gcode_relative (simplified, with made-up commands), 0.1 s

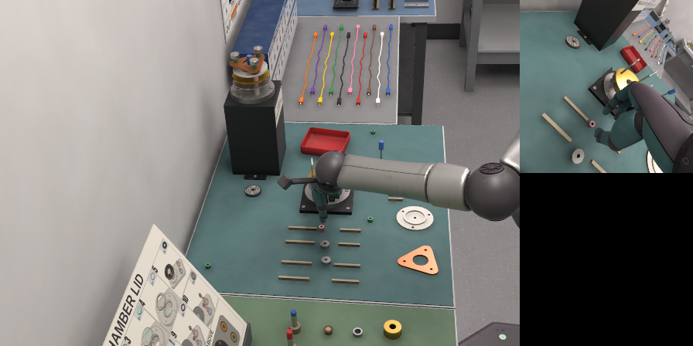R 565 73 61, 0 -1 -100, 32 -95 0, 15, tips 15 24 124, 16 65 125, 6 44 73, -10 40 65, -21 39 59. Base. Camera 308 1378 1180, 23 -77 -60, -97 -23 -8

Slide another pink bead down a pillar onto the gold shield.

G91 G1 X-0.1 Y0.3 Z-4.1 A0.1 B-0.1 C0.0 S12.5
M100 (thumb) 0.0 1.4 0.0
